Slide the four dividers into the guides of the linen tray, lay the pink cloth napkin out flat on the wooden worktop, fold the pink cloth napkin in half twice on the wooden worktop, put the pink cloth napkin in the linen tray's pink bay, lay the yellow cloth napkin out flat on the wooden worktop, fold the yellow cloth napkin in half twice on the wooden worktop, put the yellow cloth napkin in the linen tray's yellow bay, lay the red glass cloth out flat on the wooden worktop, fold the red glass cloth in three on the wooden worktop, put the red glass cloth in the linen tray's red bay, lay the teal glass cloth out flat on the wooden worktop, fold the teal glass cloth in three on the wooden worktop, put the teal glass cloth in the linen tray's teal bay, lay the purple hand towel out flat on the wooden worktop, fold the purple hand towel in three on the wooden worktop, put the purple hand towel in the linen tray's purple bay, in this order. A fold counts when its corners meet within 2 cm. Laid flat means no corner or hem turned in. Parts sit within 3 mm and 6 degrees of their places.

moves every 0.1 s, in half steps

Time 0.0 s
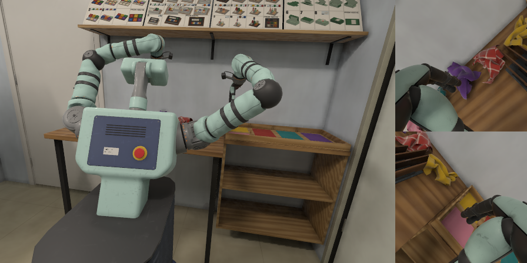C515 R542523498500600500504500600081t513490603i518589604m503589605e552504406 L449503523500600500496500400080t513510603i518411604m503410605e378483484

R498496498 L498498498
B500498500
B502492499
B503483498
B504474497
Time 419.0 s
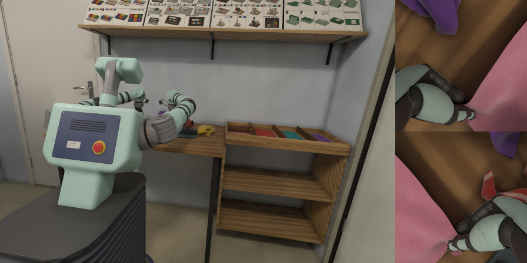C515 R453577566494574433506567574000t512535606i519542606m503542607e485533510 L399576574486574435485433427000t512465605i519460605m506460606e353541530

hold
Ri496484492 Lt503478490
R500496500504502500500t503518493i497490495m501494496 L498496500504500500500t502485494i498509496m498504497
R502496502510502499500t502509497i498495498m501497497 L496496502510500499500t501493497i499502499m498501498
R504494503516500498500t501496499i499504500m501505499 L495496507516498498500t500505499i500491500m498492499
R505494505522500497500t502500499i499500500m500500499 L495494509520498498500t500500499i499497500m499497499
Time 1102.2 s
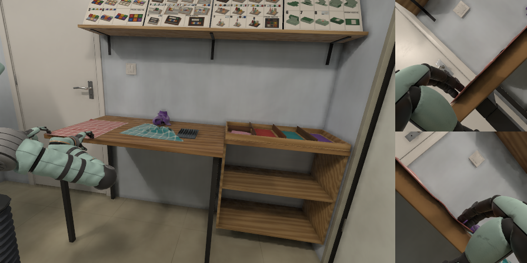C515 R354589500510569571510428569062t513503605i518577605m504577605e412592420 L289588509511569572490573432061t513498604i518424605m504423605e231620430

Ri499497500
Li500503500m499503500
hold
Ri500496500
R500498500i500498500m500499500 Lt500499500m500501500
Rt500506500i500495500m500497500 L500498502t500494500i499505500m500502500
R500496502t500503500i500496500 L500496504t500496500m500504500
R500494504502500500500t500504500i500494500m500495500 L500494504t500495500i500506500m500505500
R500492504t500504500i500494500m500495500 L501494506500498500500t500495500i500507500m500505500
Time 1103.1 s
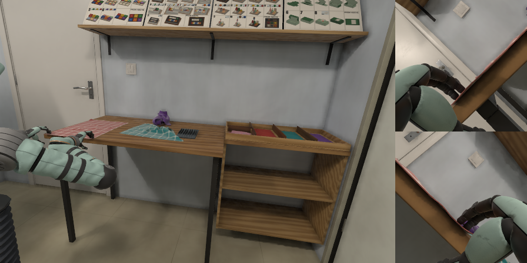C515 R354588501510569572510428568056t513506605i518574605m504574605e412592420 L289588510511569572490572432054t513493604i518426605m503426605e232620431

R500492504i500494500m500495500 L501492506502498500500i500507500m500505500
R500490504t500507500i500494500m500492500 L499490506t500496500i500506500m500508500
R500490504502502500500t500504500i500494500m500495500 L499490506t500496500i500505500m500505500
R500492502t500507500i500492500m500493500 L500490504502500500500t500493500i500505500m500507500
R500492502502500498500t500503500i500495500 L500490502t500496500i500504500
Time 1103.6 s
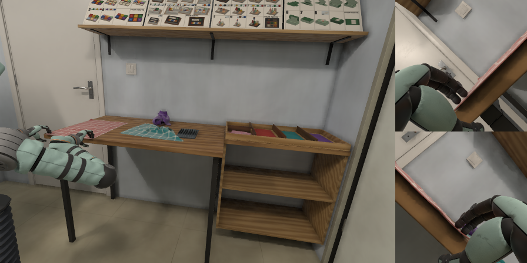C515 R354586502511568572510427567038t513514605i518565605m504565605e411592421 L289586512510568573490574433037t513485604i518435605m503436605e233619433

R500490502t500506500i500493500m500492500 L500490502502500500500t500494500i500507500m500508500
R500490500502500500500t499506500i500495500m500495500 L500490504i500509500m500505500
R500490500t499507500i500493500m500493500 L500492502502500500500t500493500i500506500m500505500
R498492500i500496500 L500492500t500491500i500504500m500505500
R498490500t500505500i500493500m500495500 L500492500t500493500i500504500m500505500
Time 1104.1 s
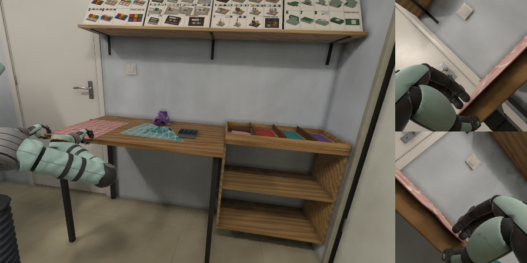C515 R354585503511567573510426567023t512522605i518557605m504557605e411591422 L290585513510567574491574434021t513478605i518444605m503443605e233618434

R500490500t500505500i500496500m500495500 L500490500m500505500
R500492498t500505500i500495500m500495500 L498490498t499496500i500504500m500505500
R500492498t500505500i500495500m500495500 L498492498t499496500i500504500m500505500
R500492498t500506500i500495500m500495500 L500492498t500495500i500504500m500505500
R500494498t500506500i500495500m500495500 Lt500495500i500504500m500505500
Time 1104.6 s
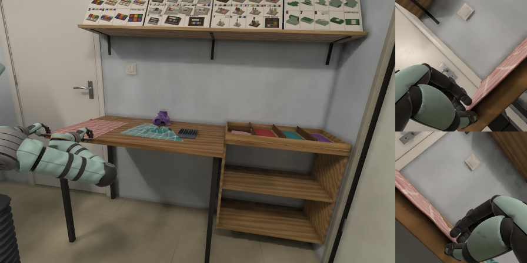C515 R354583503511567573510426567006t513530605i518549605m504549605e411591422 L290583513510567574491574434006t513470605i518450605m503452605e234618435

R500494498t500506500i500495500m500495500 L500494498t500495500i500504500m500505500
Rt500506500i500495500m500495500 Lt500495500i500504500m500505500
Rt500507500i500494500m500495500 Lt500495500i500505500m500506500
Rt500508499i500492499m500494500 Lt500494499i500505500m500507499
Rt500508498i500496499m500493499 Lt500492499i500506500m500503499
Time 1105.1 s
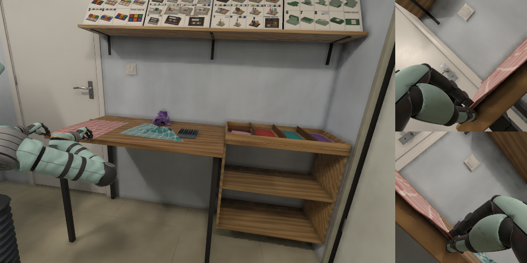C515 R354582503511567573510426566000t513533606i519547607m504544607e411591422 L290582513510567574491574434000t512468606i518455606m503455607e234618435

R498500500t500512497i499490497m500495498 Lt500496499i500507499
Rt501521493i498485495m500492496 Lt500493498i500504499m501506498
Rt502529489i497480492m500490494 Lt501484495i499510496m501510496
Rt502529488 Lt502476491i498514494m501512495
Lt503472489i497516493m501513494
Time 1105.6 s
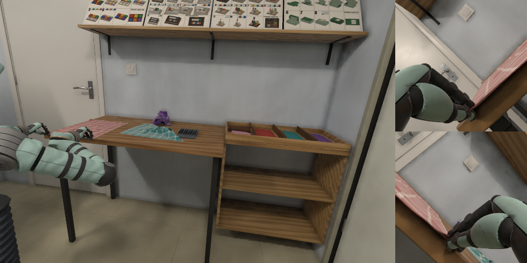C515 R354582503511567574510425566000t514535606i519546607m502539605e411591423 L290582513510567574490575434000t511466606i517457606m502455607e234618435

hold
hold
Lt505473489i497514493m504514494
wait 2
R498502500 L500498500
R498498500 L500494502498500500500t505473489
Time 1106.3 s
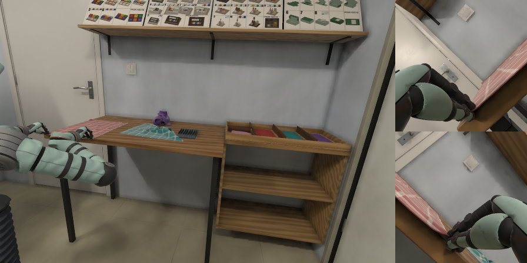C515 R354582503511567574510425566000t514536606i520546607m502538604e411591423 L290582513510567574490575434000t510465606i518460605m500456608e234618435

R498494500496500500500 L500490500
R498490500e503488508 L500486498498500498500
R498484500496498498500t501526489e503484510 L500480498498500498500
R500480500496498498500e499486510 L500476500496500500500
R500474504492500501500 L498474504492500501500
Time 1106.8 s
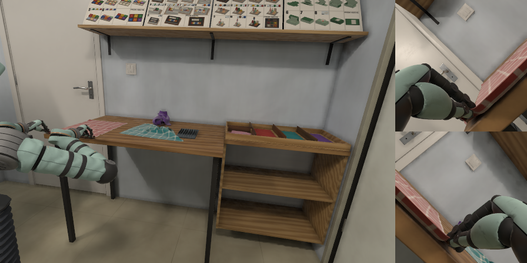C515 R354579504511569572509428568000t512539605i519541605m502539605e411589425 L290578513510569572490573432000t511463605i518460605m502461606e237617438

R501468506486500502500 L499472506488500501500
R501466506484500502500 L499468508484500502500e534478534
R501466508484500502500 L499466508484500502500
R501466512482500502500 L499466512482500502500
R502468514480500502500 L502466516480500504500
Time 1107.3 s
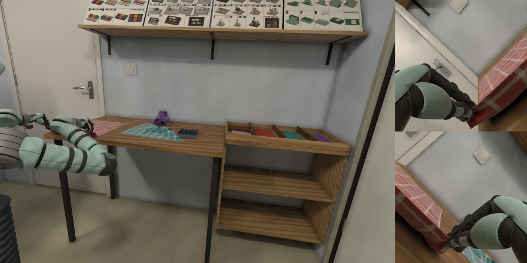C515 R354571506509579561511439578000t512540605i519541605m502539605e408584431 L290571516509579561489562422000t511462605i519459605m502462606e248611447

R502468520478500503500 L502468520476502505500e540456546
R503468522474498505500 L503468522474502503500e528446551
R501468524472498505500 L503468524474500503500e526442549
R501470526474498503500 L503470524474500505500e523442544
R503474528474500503500 L503474526474502505500e517442540
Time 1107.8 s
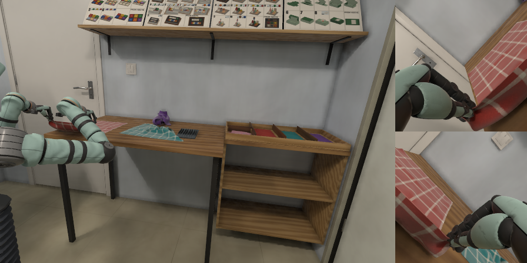C515 R355565512506591542511457590000t512540604i519541605m502539605e403574441 L291564522507590543486543411000t512462605i519459605m502462605e258597459

R504476530474500503500 L505476528472502503500e513440539
R502480530474500503500 L503480528472500503500e506440536
R501484528472500503500 L504484530474498505500e504440532
R503486528472500503500 L502486532474500505500m502506496e507442527
R505486528474500503500 L502488530474500503500e513444523
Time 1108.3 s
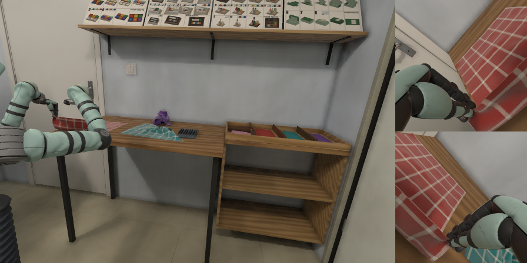C515 R356560521502599514512486598000t512540604i519541605m502539605e395563448 L292559531502599515484515403000t512462605i519459605m503463605e262580468

R505490528476500503500 L503490528474500503500
R505492528474500503500 L503492526474500505500
R503492526474500503500 L503494524474500505500
R503492522476500503500 L503494522476500503500
R502494518480500502500 L502494518482500502500
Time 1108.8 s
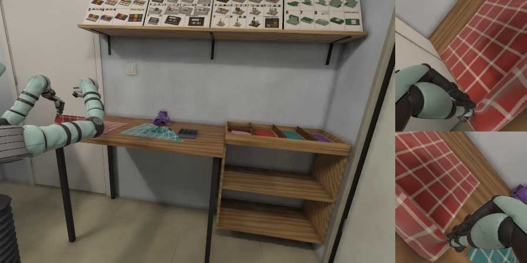C515 R357559528498599488512512599000t512540604i519541605m502539605e385551454 L294558538498599489483489402000t513462605i519458605m503464604e266563472

R501496512486500502500 L499496512488498503500
R500498504 L498496504494498503500
hold
hold
hold
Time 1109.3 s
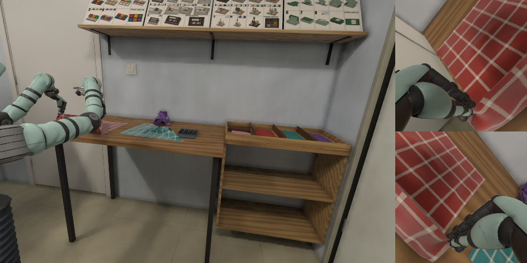C515 R357559530498598482512518598000t512540604i519541605m502539605e381548455 L294558540497598483484482403000t511460604i519458606m502462605e267557473

hold
hold
L499498494
R501496494 L499498492
hold
hold
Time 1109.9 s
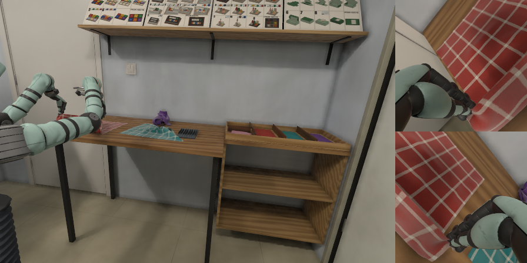C515 R357559530498598482512518598000t512540604i519541605m502539605e381548455 L294558540497599483484483403000t511459604i519458605m502460606e267558473

hold
R498496498498500500500 L500496498498500500500
R498496502496502498500 L500496500496502500500
R498496504496502498500 L500496500496502498500
R498496504496500500500 L502496500496500498500
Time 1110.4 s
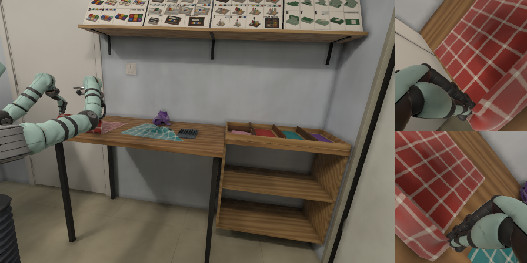C515 R357559531498598479513521597000t512540604i519541605m502539605e379546456 L294558540497598480484480403000t511459604i519459605m502460606e267555473

R498494500498500500500
hold
hold
hold
R499498494 L499496492
R499498490 L499496488 B503500500
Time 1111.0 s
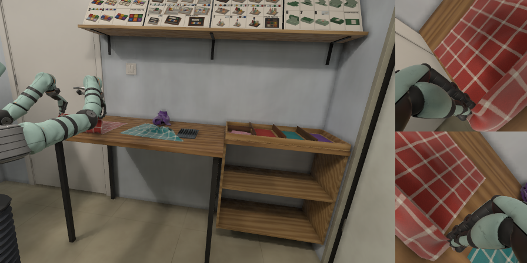C515 R357558531498598479513521597000t512540604i519541605m502539605e378545456 L295558540497598480484479403000t511459604i519459605m502460606e267554473

R498496484 L498498484 B506500500
R498498482 L498500482 B508500500
R497498478 L497498478 B509500501
R497496472 L497496472 B511500501
R496496468 L496496468 B512500500
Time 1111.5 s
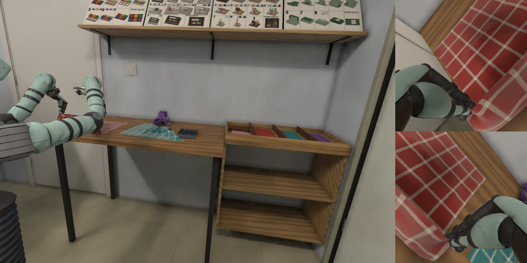C515 R357558531498598480512521597000t512540604i519541605m502539605e383548460 L295558540497598480484480403000t511459604i519459605m502460606e270559476

R496496470 L496496470 B513500500
R497498472 L496496470 B513500501
R497496472 L497496472 B512500501
R497496474 L497494472 B511500500
R499496476 L497494474 B510500500
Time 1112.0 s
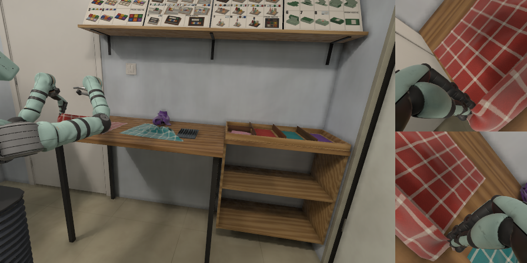C515 R357558531498598479512521597000t512540604i519541605m502539605e389551465 L295558540499598480484480403000t511459604i519459605m502460606e282563477

R498496482 L496496480 B507500500
R497496488 L494496487 B505500500
hold
hold
hold
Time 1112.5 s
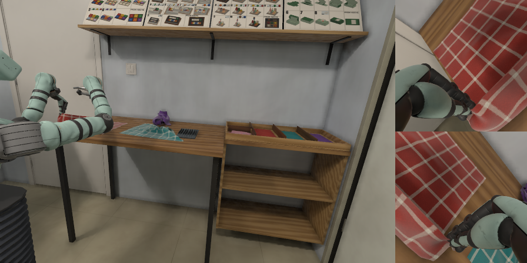C515 R357558532498598479512521597000t512540604i519541605m502539605e391551466 L295558540497598480484480403000t511459604i519459605m502460606e287563477

hold
hold
hold
hold
Le502496500
Le511492495
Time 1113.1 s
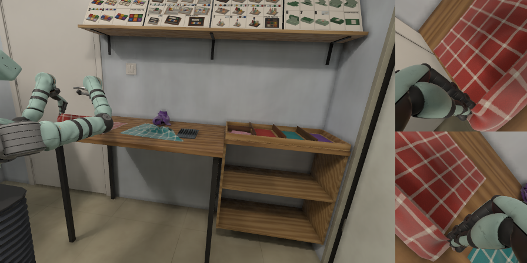C515 R357558532498598479512521597000t512540604i519541605m502539605e391551466 L295558540497598479484479404000t511459604i519459605m502460606e288563477

hold
hold
L500496498
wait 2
L500496496506500497500
L497496494510500497500
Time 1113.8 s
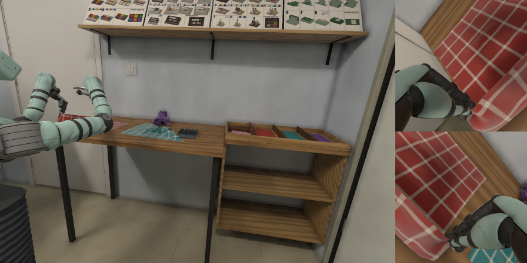C515 R357558532498598479512521597000t512540604i519541605m502539605e391551466 L295558540498598481484481403000t511459604i519459605m502460606e289563476

L497498492516500498500
L497498492520500498500e474544503
L497498494522500495500e463548509
L497498494522500495500e459546509
L497500492520500496500e457544507
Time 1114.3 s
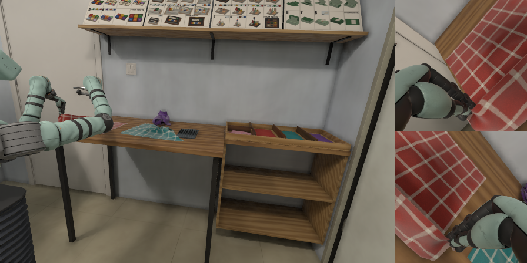C515 R357559531498598479512521597000t512540604i519541605m502539605e391551466 L295558540500600498484498401000t511459604i519459605m502460606e284574476

L499500492520500496500
L499500492522500497500
L499498492520500498500
L499498494516500496500
L500498496512500497500
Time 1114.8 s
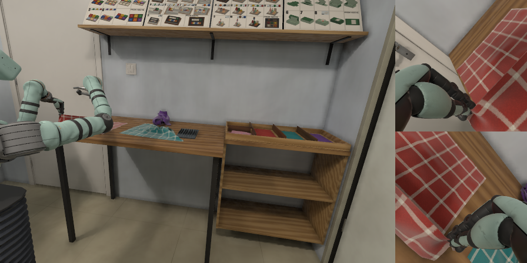C515 R357558532498598479512521597000t512540604i519541605m502539605e391551466 L295559539503598518484519403000t511459604i519459605m502460606e276583476

hold
L498496496
hold
hold
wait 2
L500496498
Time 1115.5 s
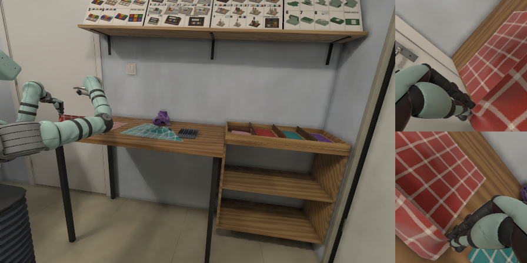C515 R357559532498598479512521597000t512540604i519541605m502539605e391551466 L295559539504598521484521403000t511459604i519459605m502460606e275584475

L500496500
L500496500502500500500
hold
hold
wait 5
L497496494502500500500
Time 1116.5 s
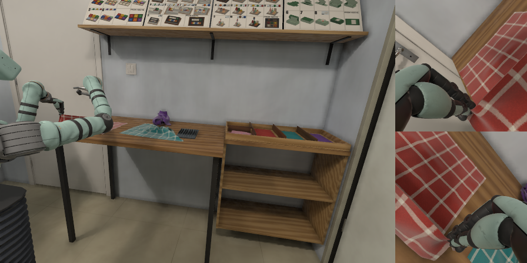C515 R357558532498598479512521597000t512540604i519541605m502539605e391551466 L295559539504598521484522404000t511459604i519459605m502460606e274584476

L497496492506500499500
L497498492510500499500e470516504
L497498492512500499500e461518507
L497498494510500499500e464514504
L497498494506500499500e470510504
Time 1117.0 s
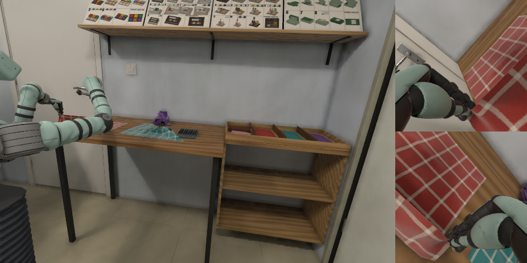C515 R357559532498598479512521597000t512540604i519541605m502539605e391551466 L295559538504595529485530406000t511459604i519459605m502460606e269588476

L500496496504500500500
hold
hold
hold
hold
Le467496512
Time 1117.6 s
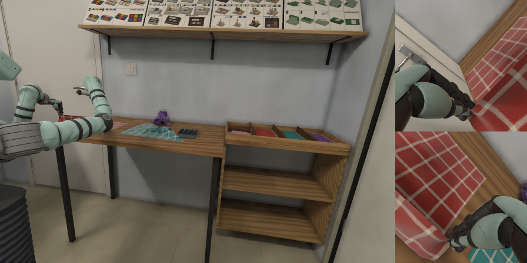C515 R357559532498598479512521597000t512540604i519541605m502539605e391551466 L295559538505595531485531406000t511459604i519459605m502460606e267588476

Le428486525
Le405474532
Le397460531
Le396446527
Le402434522
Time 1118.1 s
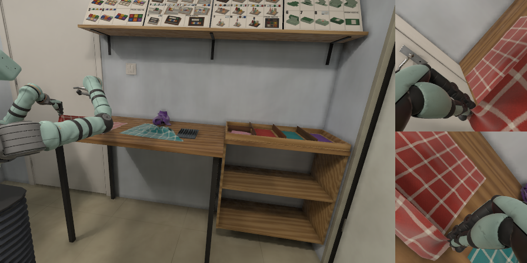C515 R357558532498598479512521597000t512540604i519541605m502539605e391551466 L295559538504595531485532406000t511459604i519459605m502460606e244580483

Le409424515
Le419416510
L500494496e430410502
L498496496e454434500
Le480470498
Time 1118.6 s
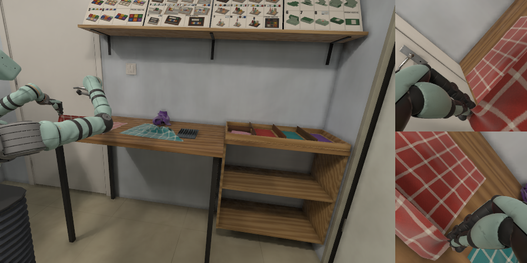C515 R357558531498598479512521597000t512540604i519541605m502539605e391551466 L295559538504595531485532406000t511459604i519459605m502460606e224558486

hold
hold
hold
L500496500494500501500
R500496498 L500496504488500501500
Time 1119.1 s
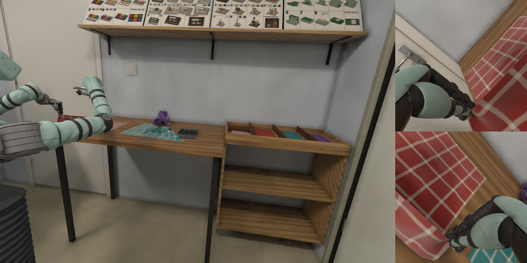C515 R357558532498598479512521597000t512540604i519541605m502539605e391551467 L294559538505595530485531406000t511459604i519459605m502460606e224557486

R500496500 L501494506482500502500
R502496500 L501494508476500503500
R502496500 L503494508472502505500
R502498500 L503494508472502505500
R502496500 L501494508474500503500
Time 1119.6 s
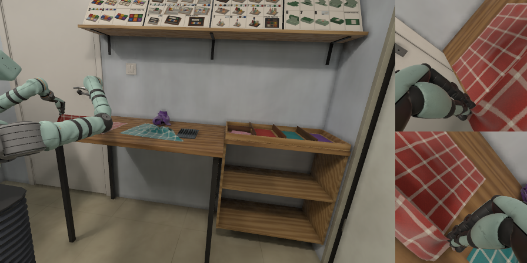C515 R357558532498598479512521597000t512540604i519541605m502539605e390551467 L295559540501600509483509402000t511459604i519459605m502460606e230551488

R502496500 L501496510474500503500
R500496500 L501496510474500503500
R500498500 L501496508476500505500
R500496500 L501494506480500504500
L500494504486500502500
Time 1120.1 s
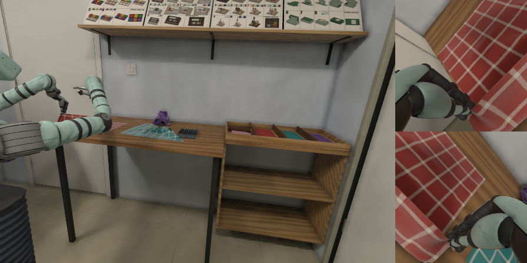C515 R358559534498598479512521597000t512540604i519541605m502539605e389551467 L295559543497598483483482403000t511458604i519459605m502460606e238545489

L500496500494500501500
hold
hold
hold
L500496496
R499496494 L499496494 B501500500
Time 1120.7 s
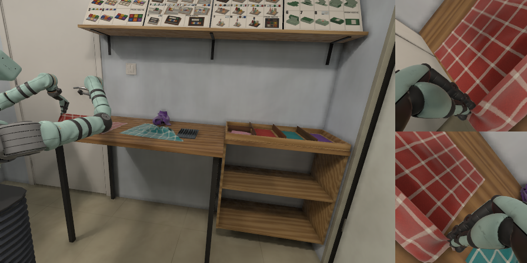C515 R358558534498598479512521597000t512540604i519541605m502539605e389551467 L295558543497598480483480403000t510458604i519459605m501459607e239544489

R499496490 L497496492 B503500500
R499498488 L497498490 B505500500
R498498486 L499498488 B506500500
R500496484 L498496484498500500500 B506500500
R500494480 L498496480 B508500500
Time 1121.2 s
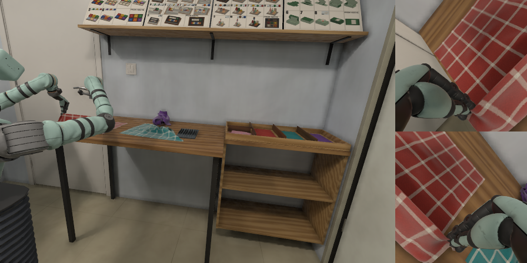C515 R358559534498598479512521597000t512540604i519541605m502539605e392551469 L295559543497598479484479404000t511458604i519460605m501459607e237544492

R495494476 L497494476 B509500500
R497498478 L495498478 B510499500
R497498474 L495498476 B512499500
R497496472 L497496472 B513500501
R497496472 L497496472 B513500501
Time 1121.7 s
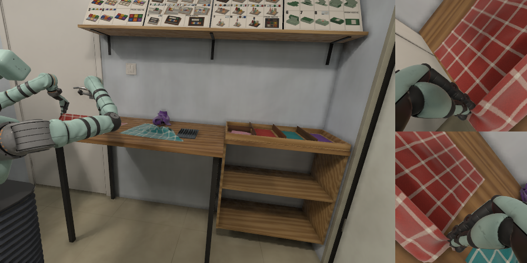C515 R358559534498598479512521597000t512540604i519541605m502539605e398550473 L295559543497598480484479404000t511458604i519460605m501459607e234543497

R494496470 L494496470 B514500500
R496496466 L494494468 B515500500
R496496466e513504492 L496496468 B515500500
R496496468 L496496466 B516500500
R494496466 L496496464 B516499500
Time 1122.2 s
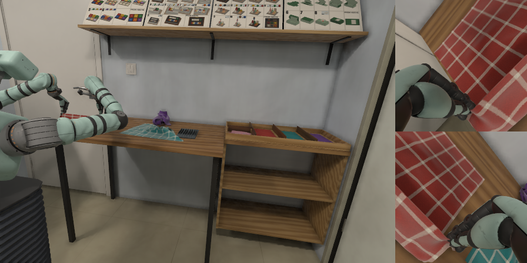C515 R358558533498598480512521597000t512540604i519541605m502539605e404549478 L295558543497598480484480403000t511458604i519460605m501459607e230542503

R494496466 L494496466e490504497 B516499501
R496496464500502502500 L494496466 B517500501
R496496464 L494496466 B517500500
R494496466498500500500 L494496466 B516500500
R496496466 L496496466 B516500500
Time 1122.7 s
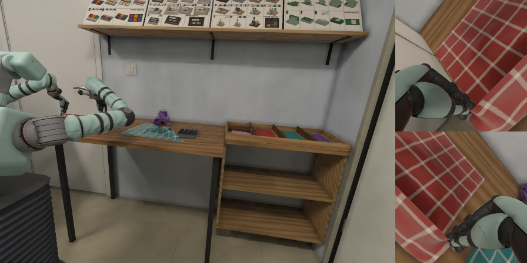C515 R358559533497598480513521597000t512540604i519541605m502539605e411546483 L295558543497598480484480403000t511458604i519460605m501459607e226540510

R494496466 L496496466 B516500500
R496496468e507500495 L494496468 B515499500
R496496468 L494496470 B515499500
R496496470 L496496470 B514500501
R495496472 L497496472 B513500501
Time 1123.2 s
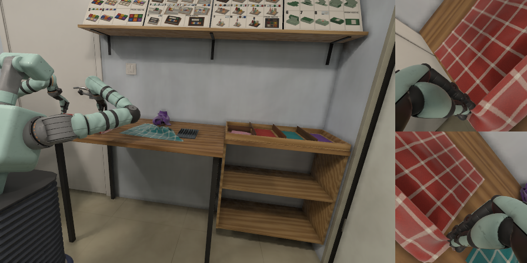C515 R358559534497598480512521597000t512540604i519541605m502539605e416543489 L295558543497598480484479403000t511458604i519460605m501459607e224537517

R495496472 L495496472 B512500500
R497496476 L495496476 B512500500
R497496478 L497496478 B511500500
R498496480 L498498482 B509500500
R498496482 L498496482 B508500500
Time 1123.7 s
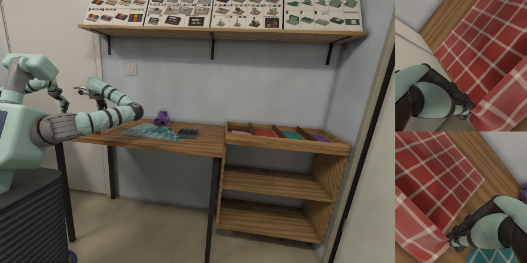C515 R358559534497598479512521597000t512540604i519541605m502539605e419540493 L295559543497598479484479404000t511458604i519460605m501459607e222535521

R498496484 L498496482 B507500500
R499496488 L499496488 B505500500
R499496490 L497496492 B504499500
R499496492 L497496492e502512504
hold
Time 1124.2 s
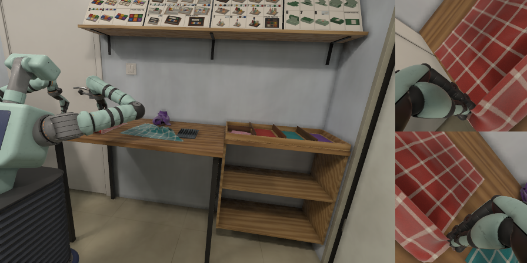C515 R358559534497598479512521597000t512540604i519541605m502539605e420539495 L295558543497598479484479404000t511458604i519460605m501459607e222535523

hold
L500496496
hold
R500498498
hold
hold
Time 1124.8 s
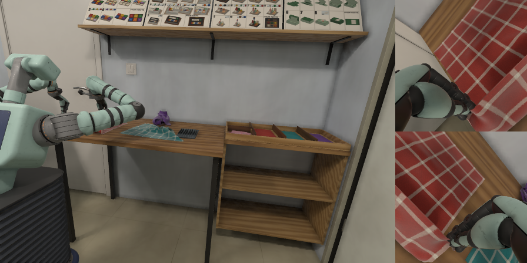C515 R358558533497598479512521597000t512540604i519541605m502539605e420539495 L295558543497598479484479404000t511458604i519460605m501459607e222535523

R499498508496500500500 L501498508496500500500
R501500522490500501500 L502500520490500501500
R502504530484500502500 L504504530484500502500
R502504532480500502500 L506506536480500504500
R504504536480500502500e478496517 L507504537480500504500
